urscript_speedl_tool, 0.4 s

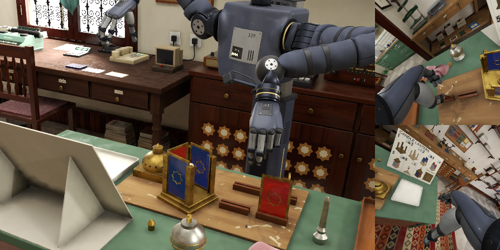R -209 278 1435, 0 100 0, -69 0 -72, 96, tips 15 -12 123, 21 106 124, 4 106 125, -13 107 122, -28 104 102. L 188 458 963, 1 100 -2, 18 2 98, 26, tips 15 -26 125, 24 -68 126, 6 -68 125, -10 -40 66, -22 -39 59. Base. Camera 1433, 2 37 93, 100 -4 0

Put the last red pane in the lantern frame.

speedl(in_tool([0.000, 0.000, 0.000, 0.00, 0.00, 0.00]), a=5) # right
rq_move(0) # right
set_thumb([0.000, 0.000, 0.000]) # right
set_index([0.000, 0.000, 0.000]) # right
set_middle([0.000, 0.000, 0.000]) # right
set_ring([0.000, 0.000, 0.000]) # right
set_little([0.000, 0.000, 0.000]) # right
speedl(in_tool([-0.119, -0.029, 0.034, -0.03, 0.02, 0.52]), a=5) # left
rq_move(185) # left
set_thumb([0.000, 0.000, 0.000]) # left
set_index([0.000, 0.000, 0.000]) # left
set_middle([0.000, 0.000, 0.000]) # left
set_ring([0.000, 0.000, 0.000]) # left
set_little([0.000, 0.000, 0.000]) # left
set_base([0.000, 0.000, 0.000])
